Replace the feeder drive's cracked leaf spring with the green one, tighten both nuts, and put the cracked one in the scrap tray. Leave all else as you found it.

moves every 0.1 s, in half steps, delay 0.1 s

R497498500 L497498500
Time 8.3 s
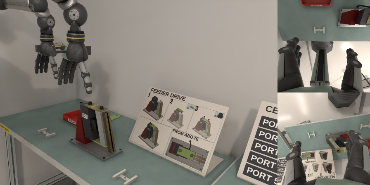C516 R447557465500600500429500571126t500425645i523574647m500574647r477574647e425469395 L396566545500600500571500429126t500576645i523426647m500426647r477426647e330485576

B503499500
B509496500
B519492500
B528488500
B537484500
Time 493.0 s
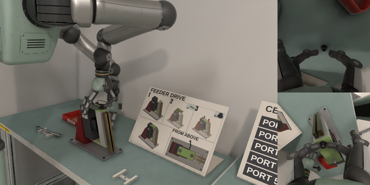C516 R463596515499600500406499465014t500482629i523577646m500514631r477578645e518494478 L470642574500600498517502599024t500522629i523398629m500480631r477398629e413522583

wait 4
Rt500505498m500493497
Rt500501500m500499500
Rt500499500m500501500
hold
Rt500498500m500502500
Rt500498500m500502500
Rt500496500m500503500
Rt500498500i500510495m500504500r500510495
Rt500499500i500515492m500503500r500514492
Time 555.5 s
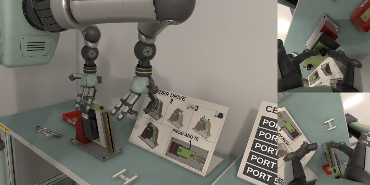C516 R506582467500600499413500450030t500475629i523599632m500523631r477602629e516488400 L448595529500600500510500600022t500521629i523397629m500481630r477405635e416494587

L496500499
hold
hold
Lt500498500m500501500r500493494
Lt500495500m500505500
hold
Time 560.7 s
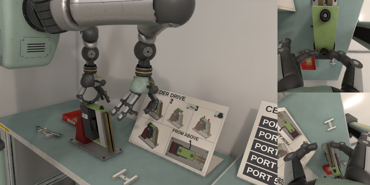C516 R505582467500600499413500450030t500475629i523599632m500523631r477602629e516489399 L448596529500600500432500427022t500521629i523409638m500481631r477408637e422469573

L496498499500416500500i500493495r500493495
L496498499500400500500i500498498r500495496e496522515
L497500500500398500500i500496496
L498500499501398498500i500497497
L496500499501398498500i500497497
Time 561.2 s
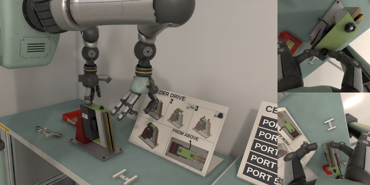C516 R505582467500600499413500450030t500475629i523599632m500523631r477602629e516489399 L448596529500600499504499400022t500520629i523400631m500481631r477399631e421474578

L496498499500396500500i500496496e495524514
L496500499500396500500r500497498
L497500498500398500500
L497498500500396500500r500496496
L497498500500396500500e494522511
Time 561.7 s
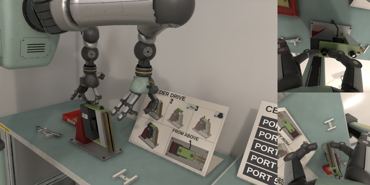C516 R505582467500600499413500450030t500475629i523599632m500523631r477602629e516490399 L448596528500600500584500446022t500520629i523400631m500481631r477400632e419481582

L497500500500398500500
L497500500500396500500r500499499
L498498499501396498500
L497500498500398500500e499520504
L498500499500398500500
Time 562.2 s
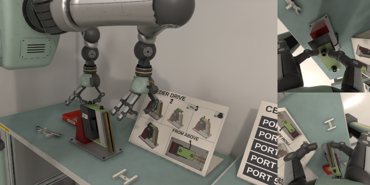C516 R505582467500600499413500450030t500475629i523599632m500523631r477602629e515490399 L448596528500600500592500540022t500520629i523400631m500481631r477397629e417488585

L499500502500398500500
L494500501500398500500
L496498499500408500500
L496498499500426500500e500506500
Re500502500 L497498500500454500500e504488495
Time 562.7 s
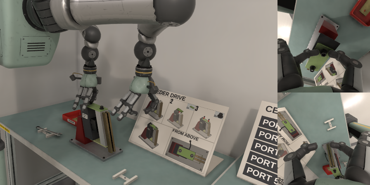C516 R505582467500600499413500450030t500475629i523599632m500523631r477602629e516489399 L448596528500600500521500598022t500520629i523400631m500481631r477397629e416495587

L497500500500480500500
hold
hold
hold
Lt500497500i500498498m500504500
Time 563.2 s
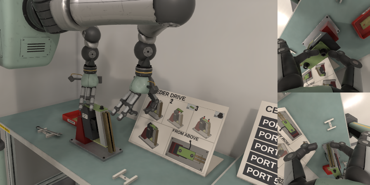C516 R505582467500600499413500450030t500475629i523599632m500523631r477602629e516489399 L448596528500600500500500600022t500520629i523400631m500481631r477397629e416493587

Lt500495500m500505500
Lm500505500
Lt500496500i500497497m500500499
Lt500501500m500501499
Lt500499498i500498498m500506497r500502502
L497500500500512500500i500500499r500504504
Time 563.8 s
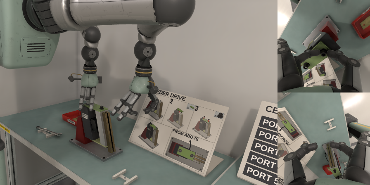C516 R505582467500600499413500450030t500475629i523599632m500523631r477602629e516489399 L448596528500600500500500600015t500517629i523401632m500484630r477397629e416493587

L497498500501534498500i500501500r500505504
L497498500501562498500t500498499i500501500m500506498r500506505
L497500500500586500500t500497498i500500499m500507497r500505504
L496500502500598500500t500496498i500499499m500507497r500506505e507476491
Re502500501 L496502502500602500500t500495498i500499499m500508496r500506505
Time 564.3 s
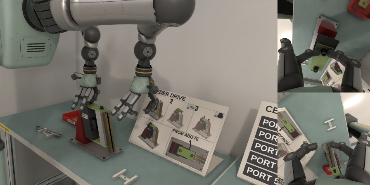C516 R505582467500600499413500450030t500475629i523599632m500523631r477602629e516489399 L448596528500600500551500586015t500518628i523407637m500485630r477404635e417491586

L497502500500602500500i500499499m500509496r500505503
L497500500500604500500t500494498i500499499m500510496r500501501
L497500500500602500500t500493497i500499499m500511495
L499500502500604500500i500499499r500499499e507472485
Re499500502 L497500500500604500500t500492496i500499499m500512494
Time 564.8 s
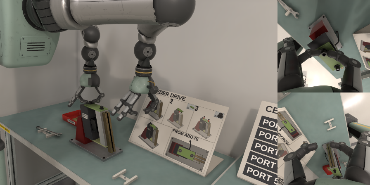C516 R505582467500600499413500450030t500475629i523599632m500523631r477602629e516489399 L448596529500600500600500507015t500518629i523412640m500485630r477409639e419484583

L497500500501602498500i500498499r500501501
L497500500500604500500
L497500500500604500500e509476485
L496500499500604500500
L496500499500604500500
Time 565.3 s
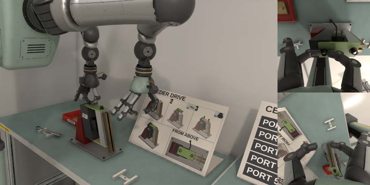C516 R506582467500600499413500450030t500475629i523599632m500523631r477602629e516489399 L448596529500600500562500422015t500518629i523411640m500485630r477411640e420477579

L496500499500604500500e506476482
L496500499500602500500
L496500499500604500500
L494500501500602500500
L494500501500592500500e507478478
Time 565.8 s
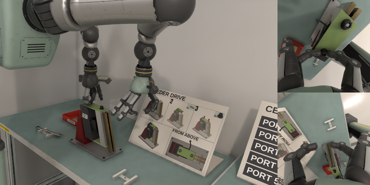C516 R506582467500600499413500450030t500475629i523599632m500523631r477602629e516488400 L449596528500600500470500405015t500517629i523411640m500485630r477411640e422471574

L496500502500574500500
L496500502500548500500
L496500502500522500500
hold
hold
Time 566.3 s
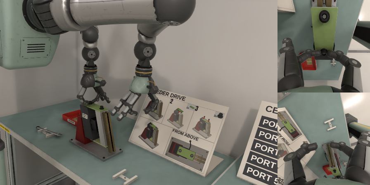C516 R505582467500600499413500450030t500475629i523599632m500523631r477602629e516488400 L449596528500600500429500430015t500517629i523411640m500485630r477411640e423467570

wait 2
Lt500496498m500506497
Lt500501500m500501500
Lm500499500
hold
Lt500502500m500498500
Lm500498500
Lt500503500m500497500
Li500494496r500494496
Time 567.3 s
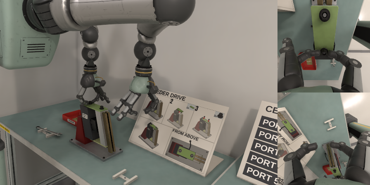C516 R505582467500600499413500450030t500475629i523599632m500523631r477602629e516488400 L448596529499600500429500429018t500519629i523411640m500484630r477411640e423467570

Lt500501500m500498500r500491493
Li500489491r500490492
L497498500500488500500i500492493
L497498500500464500500i500493494r500494495
L497498500498438499500i500494495
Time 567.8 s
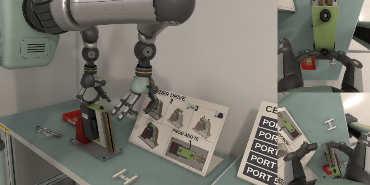C516 R505582467500600499413500450030t500475629i523599632m500523631r477602629e516488400 L448596529499600500432500427022t500521629i523405635m500481630r477401633e423467571

L497498500500416500500i500494495
L496500499500402500500i500493494e496522515
L496500499501398498500i500496496
L496498499501398498500
L497498500500398500500
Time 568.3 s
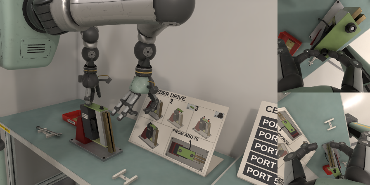C516 R505582467500600499413500450030t500475629i523599632m500523631r477602629e516489399 L448596529500600500504500400022t500521629i523398630m500481630r477398629e422472576

L497500500500398500500
L497500500500396500500e496522515
L496498499500396500500
L496498499500396500500
L496500499500398500500
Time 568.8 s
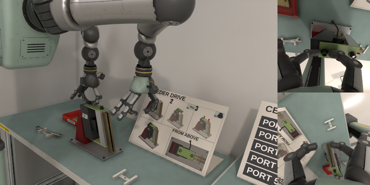C516 R505582467500600499413500450030t500475629i523599632m500523631r477602629e516488400 L448596529500600500585500447022t500521629i523398629m500481630r477398629e420479580

L497500500500398500500
L497500500501398498500e495520509
L498498499501396498500
L498498499500398500500
L498498499500398500500
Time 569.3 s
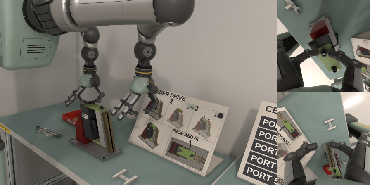C516 R505582467500600499413500450030t500475629i523599632m500523631r477602629e515489399 L448596529501600500591499541022t500521629i523398629m500481630r477398629e418486584

L497500500500398500500e498522506
Re502500501 L497500500500398500500
L498500499500408500500
L496500499500424500500
L497496500500450500500e499504502
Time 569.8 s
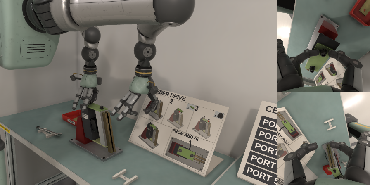C516 R505583467500600499413499450030t500475629i523599632m500523631r477602629e516489399 L448596528500600500522500598022t500521629i523398629m500481630r477398629e417493586

hold
hold
hold
hold
Lt500496500m500503500
Lt500495500m500505500
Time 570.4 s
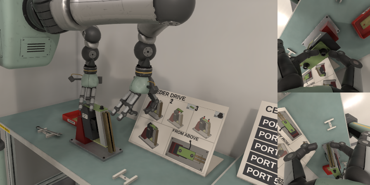C516 R505582467500600499413499450030t500475629i523599632m500523631r477602629e516489400 L448596528500600500500500600022t500521629i523398629m500481630r477398629e416493586

hold
Lt500496500m500502500
L497500500t500499500m500501500
Lt500499498i500502502m500505497r500501501
L497500500500512500500i500504503m500506497r500503502
L497500500500534500500t500498498i500505504m500507497r500504503
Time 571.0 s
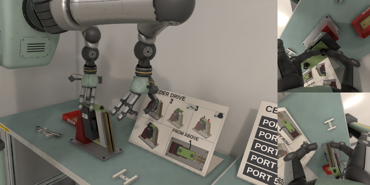C516 R505582467500600499413500450030t500475629i523599632m500523631r477602629e516488400 L448596528500600500500500600015t500517629i523398629m500484631r477398630e416493586

L497500500501560498500i500505504r500504503
L496500499501584498500t500497499i500504503r500506505
L496500499500598500500t500496498i500505504m500507497r500506505e506476492
L497500500500604500500t500495498i500505504m500508497r500506505
L497500500500606500500i500506504m500509496r500505504
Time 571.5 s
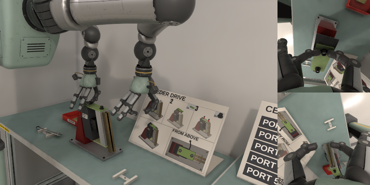C516 R505582467500600499413500450030t500475629i523599632m500523631r477602629e516489400 L448596528501600500558499582015t500518629i523404634m500485630r477405635e418489585

L497500500500606500500t500494497i500507504
L497500500500604500500i500507504m500510495r500501501e507474488
L497500500500604500500t500493497i500506504m500511495
L497500500500604500500t500492496i500505503m500512494r500501500
L497500500500602500500i500506503r500501501
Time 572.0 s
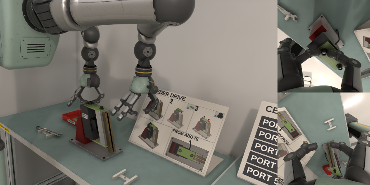C516 R505582467500600499413500450030t500475629i523599632m500523631r477602629e516489399 L448596528500600500600500497015t500517629i523413640m500485630r477409639e419483582

L497500500500602500500i500507503r500501501e507474485
L499502502500602500500
L497502500500604500500
L497500500501604498500
L497500500500602500500e508474481
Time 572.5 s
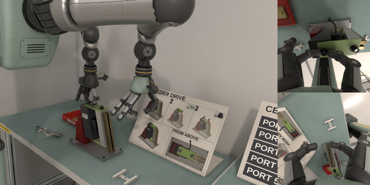C516 R505582467500600499413500450030t500475629i523599632m500523631r477602629e516489399 L448596528500600500554500416015t500517629i523421644m500485630r477411640e421476578

L497500500500604500500
L497500500500604500500
L497500500500602500500
L497500500500594500500e507478478
L497500500498574499500
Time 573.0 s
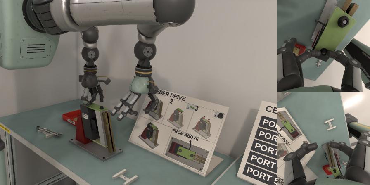C516 R505582467500600499413500450030t500475629i523599632m500523631r477602629e516489399 L448596528500600500461500408015t500517629i523422644m500485630r477411640e422470573

L497500500500548500500
L497500500500520500500
hold
hold
L497500500500500500500
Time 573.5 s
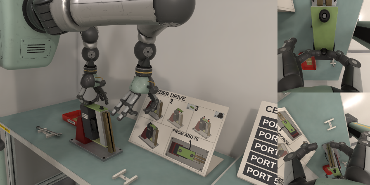C516 R505582467500600499413500450030t500475629i523599632m500523631r477602629e516489399 L448596528500600500430500429015t500517629i523422644m500485630r477411640e423467571

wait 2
Lt500496498m500506497
Lt500500499m500501500
Lt500501500m500499500
hold
Lt500502500m500498500
Li500498499m500498500r500499499
Lt500503500i500497499m500497500r500498499
Li500489494r500493495
Li500487492r500491493
Li500486492
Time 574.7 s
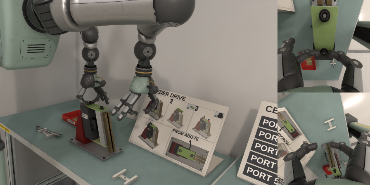C516 R505582467500600499413500450030t500475629i523599632m500523631r477602629e516489399 L448596528499600500430499429021t500520628i523416641m500482630r477407637e423467571

L497498500500488500500i500490493r500496496
L497498500500464500500i500490493r500496496
L496498502501438498500i500493494
L496498502501416498500i500495496r500496497
L496498499498402499500i500497498e495520519
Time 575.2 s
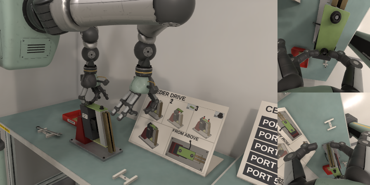C516 R505582467500600499413500450030t500475629i523599632m500523631r477602629e516489399 L448596529500600500457500409022t500521628i523400631m500481630r477405636e423469572

L497498500498398499500i500498499
L498500499500396500500r500496496
L496500499500396500500r500496496
L496498499500396500500
L496498499500396500500e496524512
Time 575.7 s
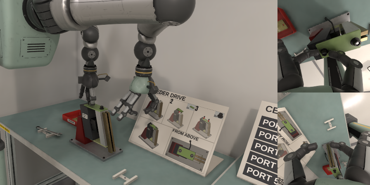C516 R505582467500600499413499450030t500475629i523599632m500523631r477602629e516489400 L448596529500600499549499413022t500521629i523397629m500481630r477402633e421475578

L497500498500396500500
L497498498500396500500
L496498499500396500500
L497500500500396500500e495522509
L497502500500398500500
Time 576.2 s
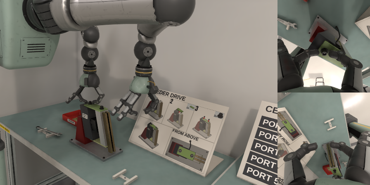C516 R505582467500600499413500450030t500475629i523599632m500523631r477602629e516489399 L448596528500600500600500493022t500521629i523397629m500481630r477402633e419482582

L498500499500398500500
L498500499500398500500
L497500500500398500500
L497498500500398500500e498518506
Re502500501 L497498500500396500500
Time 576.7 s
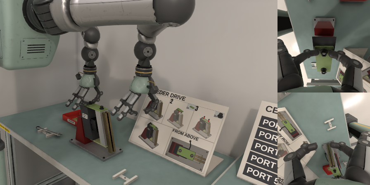C516 R505582467500600499413500450030t500475629i523599632m500523631r477602629e515489399 L448596528500600500562500578022t500521629i523397629m500481630r477402633e417489585

L497500500500408500500
L496500499500426500500e498516503
Re500498503 L496496499500452500500
L496500499500478500500
hold
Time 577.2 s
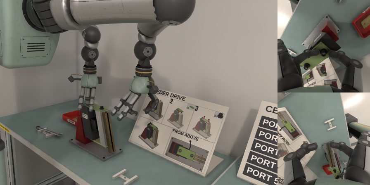C516 R505583467500600499413499450030t500475629i523599632m500523631r477602629e516488400 L448597528500600500500500600022t500521628i523397629m500481630r477402633e416494587

hold
hold
Lt500497500m500503500r500495496
Lt500495500m500504500
Lm500504500
Lt500496500m500504500
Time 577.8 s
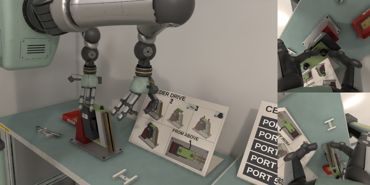C516 R505582467500600499413500450030t500475629i523599632m500523631r477602629e515489399 L448596528500600500499500600018t500519628i523397629m500483630r477400632e416494587

Lt500497500m500499500
Lt500500499m500503499r500499499
Lt500497498i500503502m500507496r500502501
Lt500495496i500506505m500512494r500505504
L497500500500514500500t500494496i500506505r500507506
L497500500500536500500t500493496i500506505m500513494r500506504e505486494
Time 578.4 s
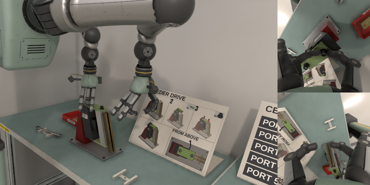C516 R505582467500600499413500450030t500475629i523599632m500523631r477602629e515489399 L448596528500600500501500600015t500517629i523401632m500485630r477404635e416494587

L497500500501562498500i500506505r500504503
L497498500501584498500i500507505r500503502
L497498500500600500500i500507505m500512494r500505503
L497500500500602500500r500503502
L497500500500602500500i500505503r500503502e509474489
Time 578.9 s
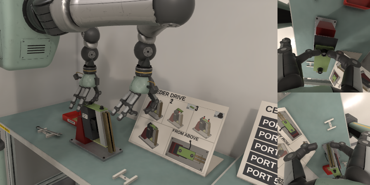C516 R505582467500600499413500450030t500475629i523599632m500523631r477602629e515489399 L448596528500600500566500575015t500518629i523410639m500485630r477411640e417490585

L497500500500604500500i500503502r500504502
L497500500500602500500r500503501
L497500500500604500500i500502501r500502501
L497500500500604500500i500501500r500503502e507474485
L496500499501604498500r500505502
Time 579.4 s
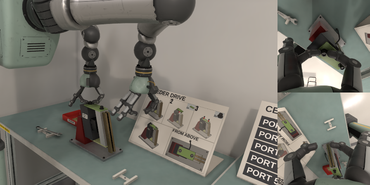C516 R505582467500600499413499450030t500475629i523599632m500523631r477602629e516488400 L448596529500600500599500489015t500518629i523415642m500485630r477415642e419483583

L496500499501604498500i500502501r500503501
L496500499500602500500i500504502
L496500499500604500500r500503501e508476483
L496500499500606500500
L494500501500604500500
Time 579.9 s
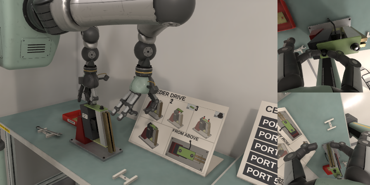C516 R506582467500600499413500450030t500475629i523599632m500523631r477602629e516489399 L448596529501600500546499411015t500518629i523418644m500485630r477420644e421476579

L494500501500604500500i500502501
L494500501500604500500e508474476
L493500499500602500500
L494500501500592500500
L493500502500574500500
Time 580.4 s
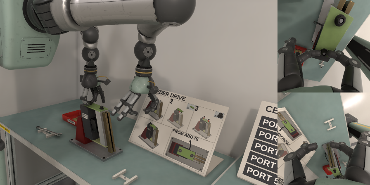C516 R506582467500600499413500450030t500475629i523599632m500523631r477602629e516489400 L449596528500600499454499411015t500518629i523420645m500485630r477422645e422469573

L493500502500550500500
hold
L493500502500504500500
hold
hold
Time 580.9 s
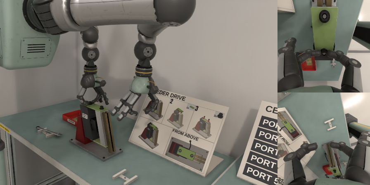C516 R506582467500600499413500450030t500475629i523599632m500523631r477602629e516489400 L449596528500600499429499429015t500518629i523420645m500485630r477422645e423467571

hold
L497498500500500500500
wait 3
Lt500495498m500507497
Lt500499500m500501500
Lt500501500m500499500
hold
Lt500502500m500498500
Lt500503500i500493496m500496500r500492496
Li500487492r500484491
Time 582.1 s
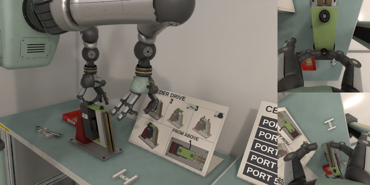C516 R505582467500600499413500450030t500475629i523599632m500523631r477602629e516489400 L448596528500600499429499429016t500518629i523420645m500485630r477422645e423467571

Li500483489r500483490
Li500487491r500484490
Li500489492r500490492
L496500499500490500500i500493494r500493494
L494500501503468500500i500495496r500496496
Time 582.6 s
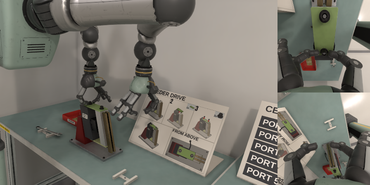C516 R505582467500600499413500450030t500475629i523599632m500523631r477602629e516489399 L449596528500600499429499429022t500521629i523403633m500481630r477402633e423467571

L495500504501444498500
L496498502500420500500r500498499
L497498500500404500500
L497500500500398500500e497524518
L496500499500396500500
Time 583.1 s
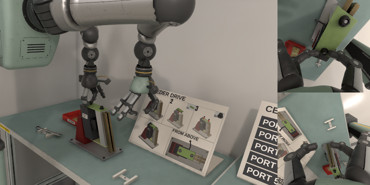C516 R505582467500600499413500450030t500475629i523599632m500523631r477602629e516489399 L448596529500600500480500402022t500521629i523397629m500481630r477397628e422471575

L496500499500396500500
L497500498500398500500
L498498499500396500500e495524514
L498498499501396498500
L497500500501396498500
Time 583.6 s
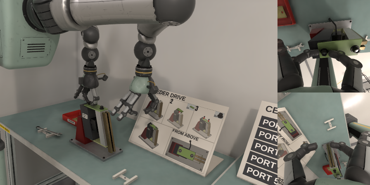C516 R505582467500600499413500450030t500475629i523599632m500523631r477602629e516489399 L448596529500600499570500429022t500521629i523397629m500481630r477397629e420478580

L497500500500396500500
L497500500500398500500e494522511
L497500500500398500500
L496498499500398500500
L496498499500396500500
